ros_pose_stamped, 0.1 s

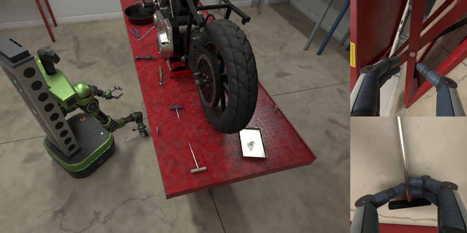R 475 -284 17, 0 0 -100, 45 89 0, 4, tips 0 -12 128, 12 9 130, -12 9 130. L 517 -21 422, 87 -50 0, -17 -29 -94, 33, tips 0 26 146, 12 -24 147, -12 -25 146. Base. Camera -441 -1353 1906, 53 39 -76, 61 -79 2
right_pose: {position: {x: 0.4745, y: -0.2843, z: 0.0175}, orientation: {x: -0.230, y: -0.973, z: 0.000, w: 0.000}}
right_gripper: {position: 0.0035}
right_thumb: {thumb_x: 0.0000, thumb_y: -0.0118, thumb_z: 0.1282}
right_index: {index_x: 0.0115, index_y: 0.0086, index_z: 0.1304}
right_middle: {middle_x: -0.0115, middle_y: 0.0089, middle_z: 0.1301}
left_pose: {position: {x: 0.5175, y: -0.0210, z: 0.4216}, orientation: {x: -0.456, y: 0.542, z: -0.663, w: 0.242}}
left_gripper: {position: 0.0329}
left_thumb: {thumb_x: 0.0000, thumb_y: 0.0255, thumb_z: 0.1458}
left_index: {index_x: 0.0115, index_y: -0.0242, index_z: 0.1467}
left_middle: {middle_x: -0.0115, middle_y: -0.0248, middle_z: 0.1463}
base: {forward: 0.0000, left: 0.0000, turn_left: 0.000}

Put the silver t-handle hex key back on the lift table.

right_pose: {position: {x: 0.4750, y: -0.2819, z: 0.0198}, orientation: {x: -0.272, y: -0.962, z: -0.013, w: -0.024}}
right_gripper: {position: 0.0000}
right_thumb: {thumb_x: 0.0000, thumb_y: -0.0067, thumb_z: 0.1256}
right_index: {index_x: 0.0115, index_y: 0.0041, index_z: 0.1281}
right_middle: {middle_x: -0.0115, middle_y: 0.0052, middle_z: 0.1281}
left_pose: {position: {x: 0.5176, y: -0.0210, z: 0.4215}, orientation: {x: -0.456, y: 0.542, z: -0.663, w: 0.242}}
left_gripper: {position: 0.0327}
left_thumb: {thumb_x: 0.0000, thumb_y: 0.0256, thumb_z: 0.1457}
left_index: {index_x: 0.0115, index_y: -0.0246, index_z: 0.1466}
left_middle: {middle_x: -0.0115, middle_y: -0.0249, middle_z: 0.1462}
base: {forward: 0.0002, left: 0.0001, turn_left: 0.000}
